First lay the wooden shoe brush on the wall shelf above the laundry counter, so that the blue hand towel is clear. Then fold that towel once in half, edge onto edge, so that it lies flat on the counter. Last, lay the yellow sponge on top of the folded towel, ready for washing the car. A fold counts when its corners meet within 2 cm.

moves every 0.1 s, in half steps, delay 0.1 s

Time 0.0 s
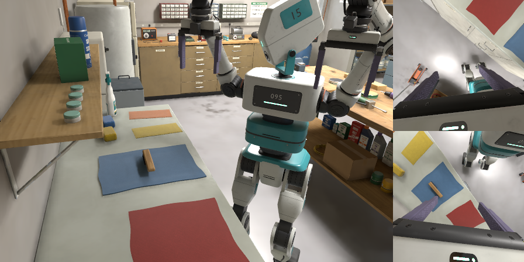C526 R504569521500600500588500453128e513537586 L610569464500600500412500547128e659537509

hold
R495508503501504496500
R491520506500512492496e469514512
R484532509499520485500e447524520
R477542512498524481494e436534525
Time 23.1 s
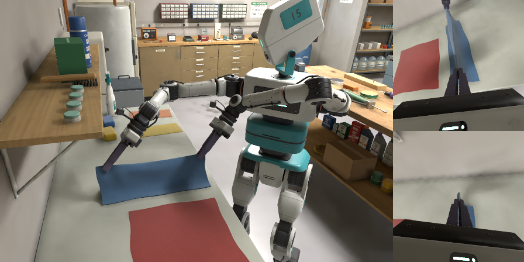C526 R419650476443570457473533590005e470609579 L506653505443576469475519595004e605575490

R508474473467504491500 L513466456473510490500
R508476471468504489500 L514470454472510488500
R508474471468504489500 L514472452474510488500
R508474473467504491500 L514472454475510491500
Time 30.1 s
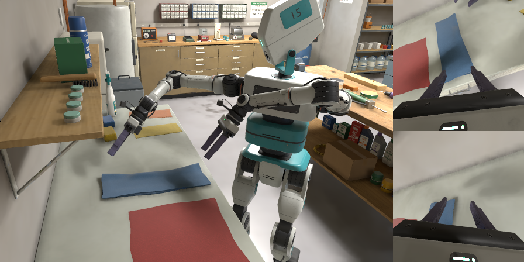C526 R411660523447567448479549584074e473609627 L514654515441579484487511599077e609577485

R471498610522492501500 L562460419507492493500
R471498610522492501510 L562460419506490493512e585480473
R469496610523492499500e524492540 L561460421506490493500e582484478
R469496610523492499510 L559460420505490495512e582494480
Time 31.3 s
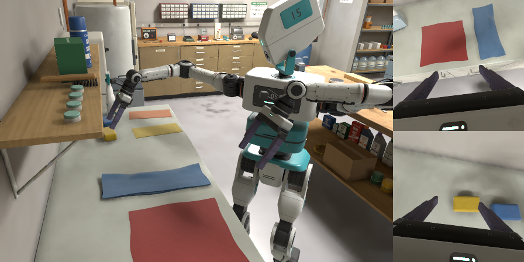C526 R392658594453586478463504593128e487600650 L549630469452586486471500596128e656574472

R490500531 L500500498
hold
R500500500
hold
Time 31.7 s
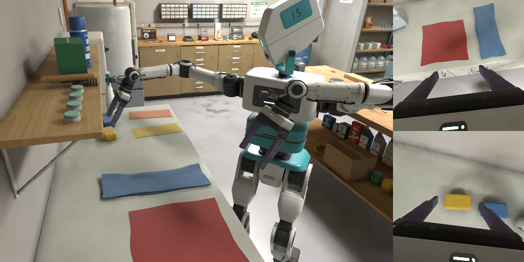C526 R391658600454587481462500592128e487600650 L549630468452587485470500595128e656574472

R500502500
R496520499500496500500
R495538497500492500500
R491552496500490500500
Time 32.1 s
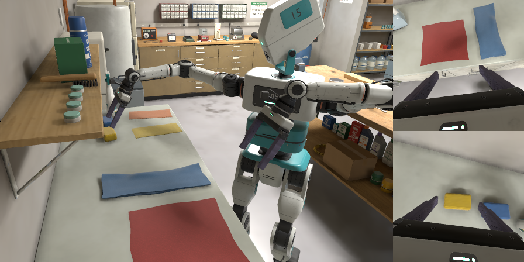C526 R390660600454587480460500592128e487600650 L549630468452587485470500595128e656574472

R491556496500490502500
R491548494
R491538496500498500500
R491532496
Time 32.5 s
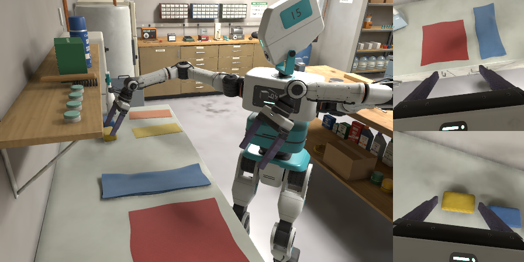C526 R388671599455586477455500589128e485601648 L549630468452587485470500595128e656574472

R491528496
R495516497
R498504500
L500500500
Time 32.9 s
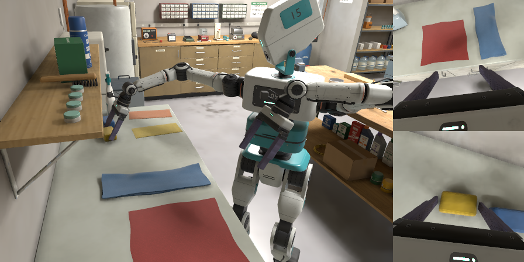C526 R387676598455587477455500589128e483602645 L549630468452587485470500595128e656574472

R500500500500498500460
R500500500500498500460
R500500500500500500460
R500500500500500500460
R500500500500500500480
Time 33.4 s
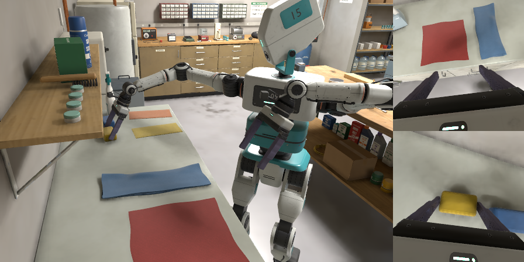C526 R387676598456587477454500589105e483602645 L549630468452587485470500595128e656574472

hold
hold
hold
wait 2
R500474498e503504505
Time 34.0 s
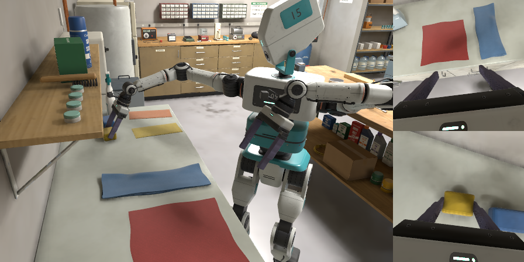C526 R387676598455587477454500589086e483602645 L549630468452587485470500595128e656574472

R503448495e508504510
R519434475500502500500
R536438452500504500500
R551462431500506500497
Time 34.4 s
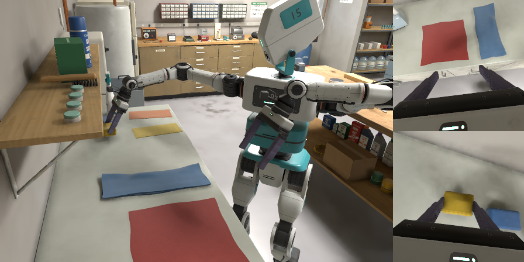C526 R388667596455587477455500589086e484602647 L549630468452587485470500595128e656574472

R559486420500506500496
R563496415500506500509
R563496413500504498500
R560498418500504498500
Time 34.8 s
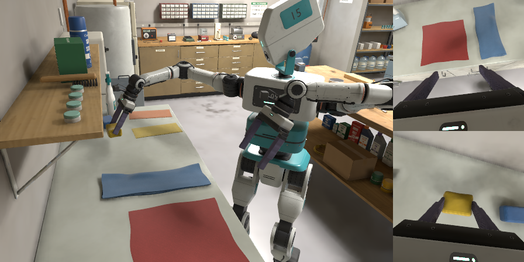C526 R401661579454586480459499591082e485601647 L549630468452587485470500595128e656574472

R536500452
hold
R500500500498500500500
hold
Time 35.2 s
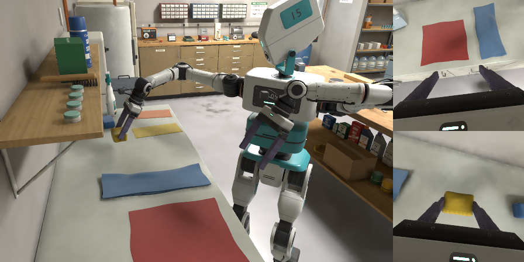C526 R409661569454587481461499592085e482602644 L549630468452587485470500595128e656574472

hold
R515500479500502500500
R534500456
R548500434500504500500
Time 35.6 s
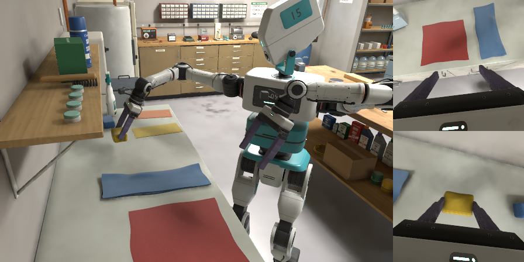C526 R410661567454586481461500592085e482602643 L549630468452587485470500595128e656574472

R557498424500506500500
R562500417500506500500
R563500415500506500500
R563500415500506498500
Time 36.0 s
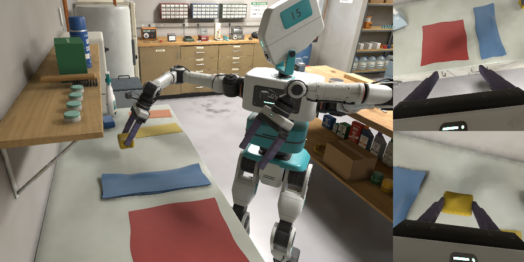C526 R422661551453586482465500594085e476605635 L549630468452587485470500595128e656574472

R563498415500506500500
R564500415500504500500
R564500415500504500500e480520408
R563498415500506500500e485514403
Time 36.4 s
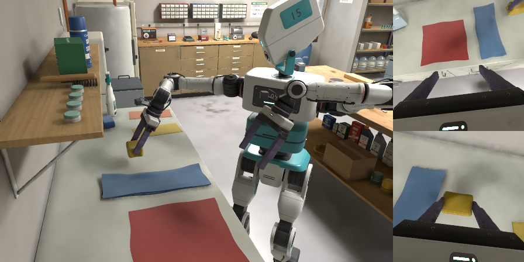C526 R436661532452586485469500595085e470611618 L549630468452587485470500595128e656574472

R563498415500506500500
R563500415500506498500
R562502417500504500500
R557510424498504500500
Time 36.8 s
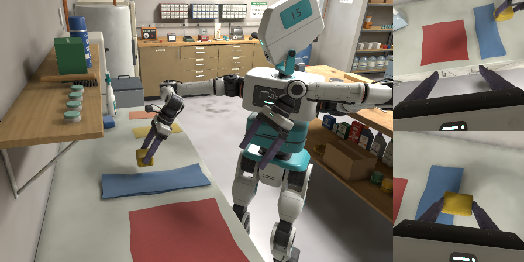C526 R449660514452587487474499596085e468614595 L549630468452587485470500595128e656574472

R548522434498504500500
R531538457
R516550481
R505546495
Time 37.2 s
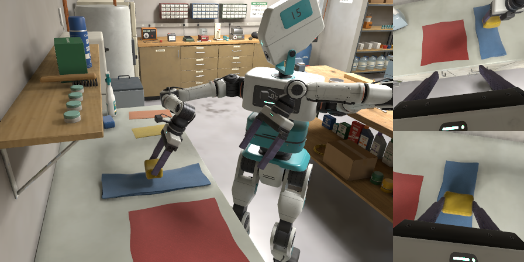C526 R460665500451587488476500597085e471618579 L549630468452587485470500595128e656574472

R500534500500500500540
R500520500500500500540
R500506500500500500540
R500500500500500500540
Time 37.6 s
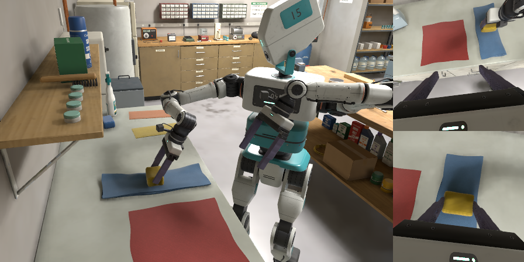C526 R460673499451587488476500597085e472621579 L549630468452587485470500595128e656574472

R500500500500500500540
R500500500500500500540
R500500500500500500537
hold
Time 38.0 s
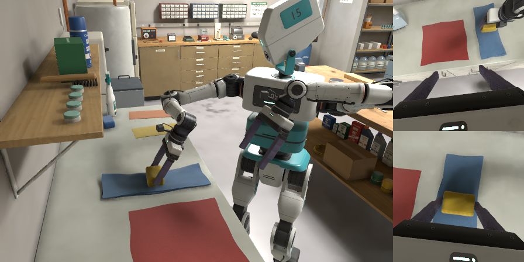C526 R460673499451587488476500597112e472621579 L549630468452587485470500595128e656574472

hold
hold
hold
hold
R508478502
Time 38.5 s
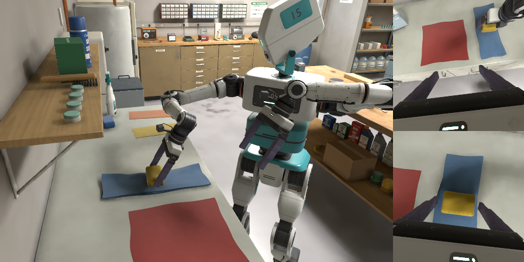C526 R460673499451587488476500597128e472621579 L549630468452587485470500595128e656574472

R515452505
R522428513
R524416523e493460505
R521410535e491442512
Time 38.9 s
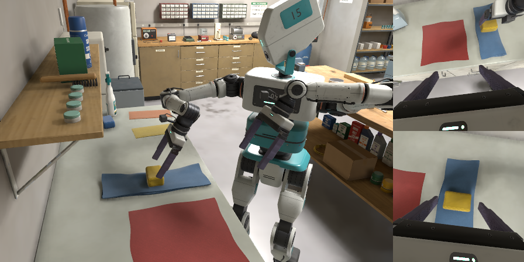C526 R464661501451587488476500597128e471618579 L549630468452587485470500595128e656574472

R520410543e489430524
R517414544e492422529 Le500498502
R518422542e495430532
R514438533e501440523
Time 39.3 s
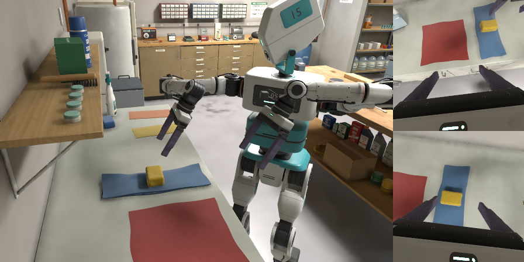C526 R468642510451586488476500597128e470603583 L549630468452587485470500595128e656573472

R510456522e503456515
R506478511
hold
hold
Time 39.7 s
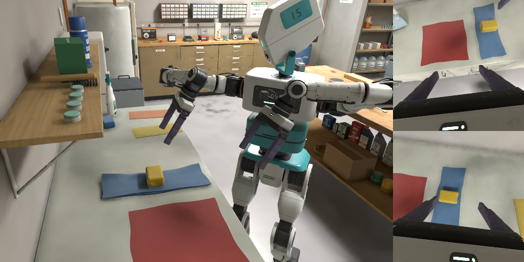C526 R470634515451587488476500597128e470594587 L549630468452587485470500595128e656573473

hold
hold
hold
hold
